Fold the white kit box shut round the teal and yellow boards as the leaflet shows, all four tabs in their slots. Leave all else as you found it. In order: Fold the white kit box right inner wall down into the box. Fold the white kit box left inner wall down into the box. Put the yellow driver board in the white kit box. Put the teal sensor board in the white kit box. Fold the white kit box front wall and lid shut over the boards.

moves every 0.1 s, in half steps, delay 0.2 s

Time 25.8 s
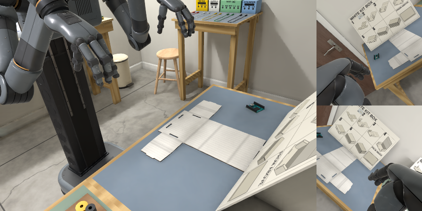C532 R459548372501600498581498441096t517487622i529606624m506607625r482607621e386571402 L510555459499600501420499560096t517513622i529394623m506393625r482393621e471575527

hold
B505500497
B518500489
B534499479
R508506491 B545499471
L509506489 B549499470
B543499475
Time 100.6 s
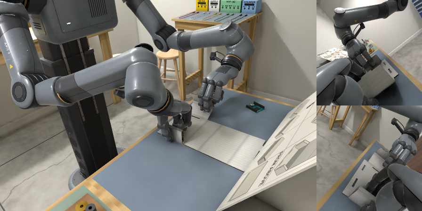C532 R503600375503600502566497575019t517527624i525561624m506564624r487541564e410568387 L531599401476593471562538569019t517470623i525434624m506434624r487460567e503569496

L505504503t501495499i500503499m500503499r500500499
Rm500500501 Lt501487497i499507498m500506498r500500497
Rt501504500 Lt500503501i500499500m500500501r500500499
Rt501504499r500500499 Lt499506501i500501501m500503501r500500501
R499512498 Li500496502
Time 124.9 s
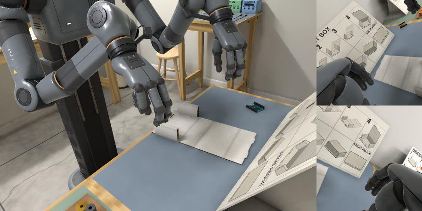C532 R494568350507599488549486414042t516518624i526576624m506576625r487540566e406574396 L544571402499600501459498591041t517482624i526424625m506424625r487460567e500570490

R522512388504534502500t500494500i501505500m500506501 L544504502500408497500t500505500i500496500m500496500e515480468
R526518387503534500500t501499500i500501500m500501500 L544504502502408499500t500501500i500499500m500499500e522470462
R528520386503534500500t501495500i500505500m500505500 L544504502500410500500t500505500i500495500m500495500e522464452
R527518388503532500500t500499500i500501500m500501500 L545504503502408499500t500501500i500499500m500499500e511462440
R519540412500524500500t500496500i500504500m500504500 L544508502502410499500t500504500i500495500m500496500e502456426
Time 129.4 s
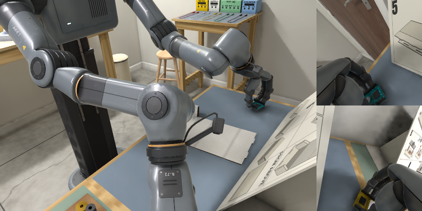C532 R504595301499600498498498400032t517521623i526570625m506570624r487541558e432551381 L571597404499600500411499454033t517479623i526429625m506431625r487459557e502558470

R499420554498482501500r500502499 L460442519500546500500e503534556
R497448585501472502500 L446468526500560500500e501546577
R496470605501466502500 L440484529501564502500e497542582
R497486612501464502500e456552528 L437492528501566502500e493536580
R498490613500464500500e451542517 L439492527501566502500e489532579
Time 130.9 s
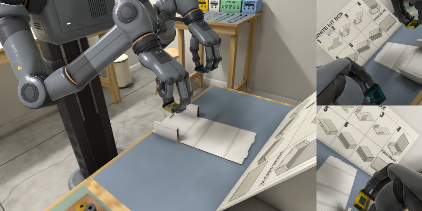C532 R505573372501600497568497427032t517521623i526570625m506570624r486543556e411572394 L529574423501600501449499586033t517479623i526429625m506431625r487458557e499572518

R515518578500480500500e499496496
R505508530e500498497
R501502504503498500500
hold
hold
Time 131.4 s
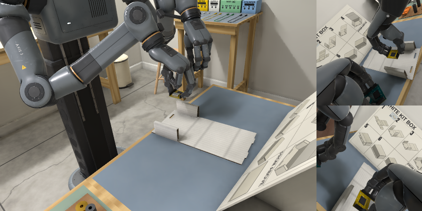C532 R509577395501600497582497443032t517521623i526570625m506570624r486543556e410572396 L525573425500600501467499594033t517479623i526429625m506431625r487458557e499571522

R500542500
R497582500
R494590500
R494576500
R497554500 L498500501
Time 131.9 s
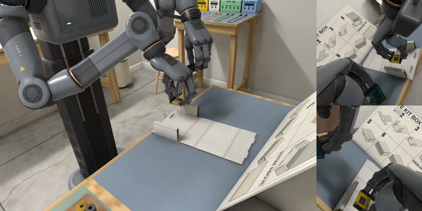C532 R509586395501600498582498443032t517521623i526570625m506570624r486543556e406574397 L525573425500600501466499594033t517479623i526429625m506431625r487458557e499572522

R500534500t501512498i500494499m500495499
R500518500t500504500i500498500m500498500
R500506500t500499500i500501500m500501500
Rt500499500i500501500
Rt500499500i500502500m500502500
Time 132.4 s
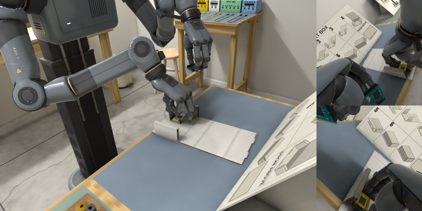C532 R509599395501600498582498443033t517521624i526570625m506570625r486543556e402576399 L525573425500600501466499594033t517479623i526429625m506431625r487458557e499572522

Rt500498500i500503500m500503500
Rt500495500i501508500m500507500r500499502
Rt500494500i501509500m500507500r500498505
Rt500497500i501509500r500497506
Ri500503500r500498507
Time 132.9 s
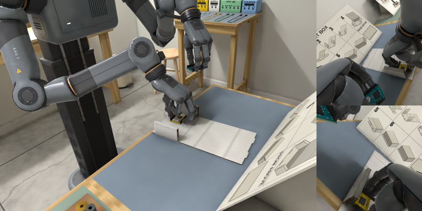C532 R509599395501600498582498443043t516516624i526576625m506576625r486543557e402576399 L525574425500600501466499594033t517479623i526429625m506431625r487458557e499572522

Ri500499500r500499505
Rr500500504
hold
hold
R500468500r500500501
R499432498
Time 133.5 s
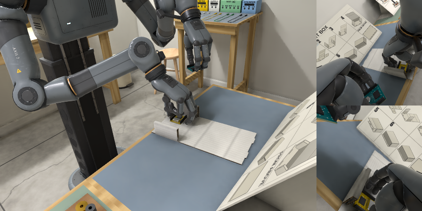C532 R509599395501600498582498443049t516514624i527580625m506579625r487540566e402576399 L525573425500600501466499594033t517479623i526429625m506431625r487458557e499572522

R499408490500496500500e527484479
R497406476500492500500e526480469 L500500500
R489434438500482503500
R478468402501474504500 L496502493500498500500
R474484385503468503500 L478508463500486500500
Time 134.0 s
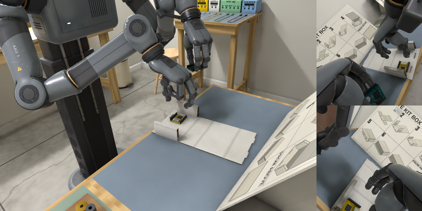C532 R509582393501600498584498445049t516514624i526579625m506579625r487540567e406573395 L525573425500600501466499594033t517479623i526429625m506431625r487458557e499572522

R472490383501466502500 L458514431500472500500
R474492385501468502500 L448514413500464500500
R474492385501468504500 L447514409500462500500
R474488385501466504500 L448512407500462500500
R475488392501470502500 L448512407499462498500
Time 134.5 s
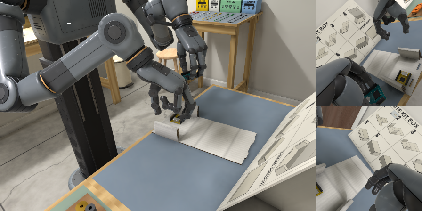C532 R502577364499600499596501471049t516514624i526579625m506579625r487540567e399566381 L518576413499600501450499587033t517479623i526429625m506431625r487458557e498573511

R485492434500482500500 L449514409499464498500e500478409
R493496477 L453520413500466500500e525462419
L470546438500474500500e533464450
R501500504500500500500 L485574465497484500500e524480485
L495584486497492500500e509498508
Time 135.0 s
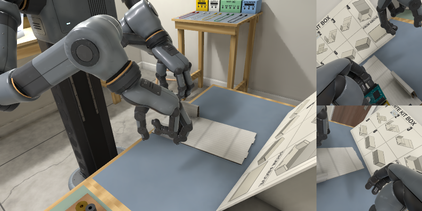C532 R497574342497600499600503492049t516514624i526579625m506579625r487540567e398558372 L504580387499600501424499565033t517479623i526429625m506431625r487458557e497569485

L500576497e498508515
L498558501e495510515
L497540503t500488498i500505499m500507498r500499500
L498520501t500496500i500502500m500502500r500499500
L498506501t500501500i500499500m500499500r500501500
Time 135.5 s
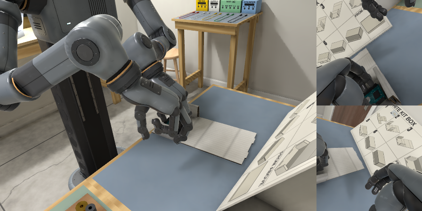C532 R497574343497600499600503492049t516514624i526579625m506579625r487540567e398558372 L502599382500600501419499558033t517479623i526429625m506431625r487458557e499568485

Li500498500m500499500r500501500
Lt500501500i500498500m500498500
Lt500502500i500498500m500498500
Lt500506500i501495500m500492500r500500502
Li501494500m500490500r500501505
Lt500503500m500490499r500501505
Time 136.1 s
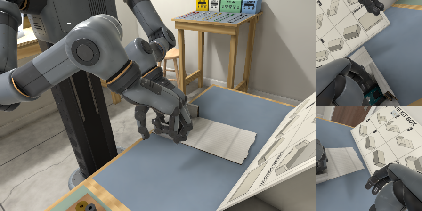C532 R497575343497600499600503492049t516514624i526579625m506579625r487540567e398558372 L502602383499600500419499559038t516482624i526427625m506428625r487458557e499569486

Lr500501506
Lm500499500r500501505
Lt501501500m500502500
Lm500503500r500500502
Lr500500501
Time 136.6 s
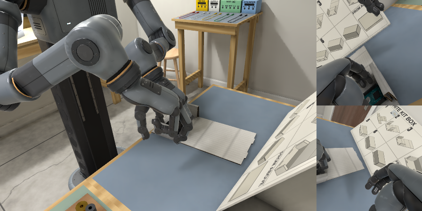C532 R497575343497600499600503492049t516514624i526579625m506579625r487540567e398558372 L502602383499600500419499559050t516486624i526421625m506418624r487460565e499569486

Lr500500501
L500496500
L499474498
R505502503500502500500 L497448500t500499500
R534510515501512502500 L495430504
R568516529500522503500 L498428510499504498500
R584518541500526503500 L501446528492518491500e528494532
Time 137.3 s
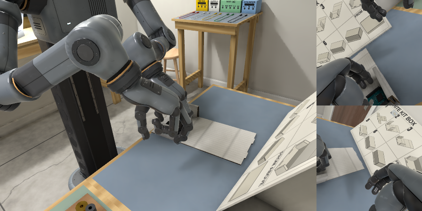C532 R497575343497600499600503491049t516514624i526579625m506579625r487540567e398558372 L502596382499600500419500559049t517486624i526421625m506420624r487460567e499568484

R585520545500528503500 L504468547486530483500
R580518547498528501500 L503488558483536480500
R574518542498528501500 L499496557484536482500
R573522537500528503500 L498500534491522489500
R574524533501528502500 L498502510497508497500
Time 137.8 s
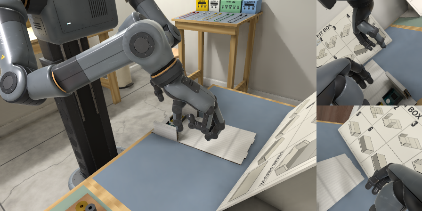C532 R517580353494600501595506469049t516514624i526579625m506579625r487540567e415558377 L502584391509599490432513572048t517485624i526421625m506420624r487460567e506567497

R578528535500528500500
R574526536498526501500e562468523
R548516527498516501500e539472508
R516504510499506498500e513490499
hold
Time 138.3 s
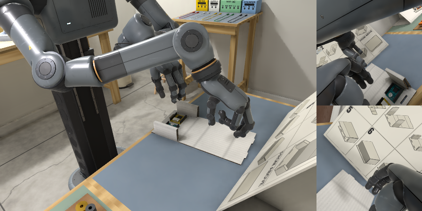C532 R537586363492600504584509446049t516514624i526579625m506579625r487540567e433553385 L502584395512598485441520578048t517485624i526421625m506420624r487460567e508567505

hold
hold
hold
R501498502
R501498502
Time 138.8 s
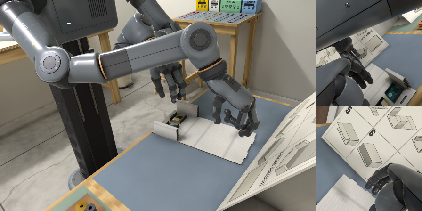C532 R539587364492600504582508444049t516514624i526579625m506579625r487540567e434552385 L502584395512598485441519578048t517485624i526421625m506420624r487460567e508567505

hold
hold
hold
Li500499500
R500500500 Lt515494501i501489500m500496501r500500501
Lt541472493i503468495m500478503r500501515
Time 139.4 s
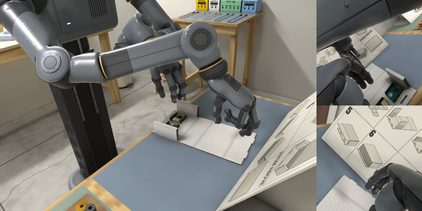C532 R540587364492600504582508444049t516514624i526579625m506579625r487540567e434552385 L502584395512598485441519578048t517485624i526421625m506420624r487460567e508567505

Lt553450478i505450483m500454496r499474546
Lt538434461i505453476m500439482r494424547
Lt505436456i503472481r492403519
Lt487457470i502487489m500477485r492418485
Li501493493m500491491r497469485
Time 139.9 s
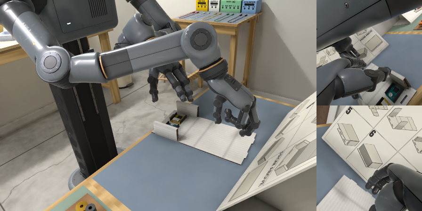C532 R540587364492600504582508444049t516514624i526579625m506579625r487540567e434552385 L502584395512598485441519578047t576430597i532368607m506366617r484416621e508567505

Lt490495500i500499500m500503502r499493494
Lt493506509i499507507m500549519r503528516
Lt489514515i497521517m500597500r507576507
Lt482520516i497526518m500596460r508597468
Lt481517510m500559443r505571443
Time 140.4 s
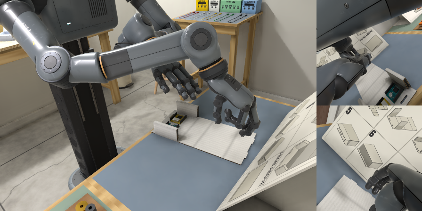C532 R540587364492600504582508444049t516514624i526579625m506579625r487540567e434552385 L502584395512598485441520578014t558402581i532364604m506380622r480376615e508567505

Lt486509504i499512506m500517460r501526447
Lt494506502m500502486
Lt497503500m500500493r500499492
Lt498502500m500499495
Rt500497501i500504501m500495498 Lt498501501
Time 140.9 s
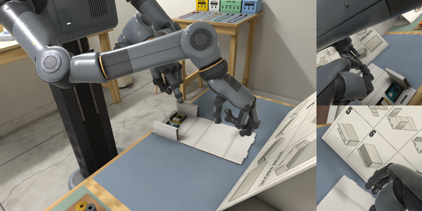C532 R540587364492600504582508444049t516514624i526579625m506579625r487540567e434552385 L502584395512598485441519578000t537421594i530389620m506460569r487463561e508567505

Rt500489501i501512501m500479488
Rt501480500i502520500m500467469
Rt501479498i502520498m500472459
Rt500483497m500485467
Ri501507498m500498482
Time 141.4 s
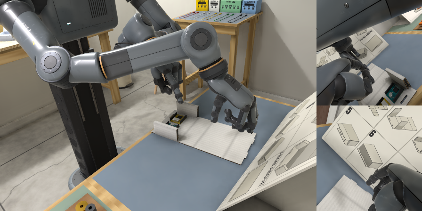C532 R540587364492600504582508444058t517499625i528595626m506552604r487540567e434552385 L502584395512598485441519578000t535423595i530390620m506460565r487463560e508567505

Rt500496499m500499492
Rm500500495
Rm500499497 L501506502
L505536503
L510570505
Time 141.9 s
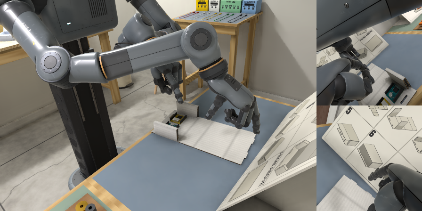C532 R540587364492600504582508444071t517487622i529605623m506544576r487540567e434552385 L502584395512598485441520578000t535423595i530390620m506460565r487463560e508567505

L510582505e491506526
R500502500t500503501i499493502 L508576503e494504521
R504510499t500505502 L503560503
R506518498t500507501i499491501e505494496 L497544503
R509522495t500511501e505488493 L498532501
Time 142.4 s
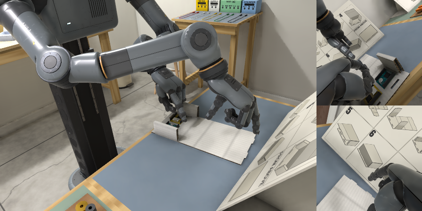C532 R540587364493600504582508444068t517488622i529602624m506544575r487540567e434552385 L504602396512598485441519578000t535423595i530390620m506460564r487463560e506568510

R510524494500502500500i500494499e506488495 L500524500
R510526494t500509497i499491495 L494512502
R510528494t500510492i499487489 L491508508
R512526495t500513485i499486485 L489504509i500503501
R510524494t500512487i499490489 L488502508
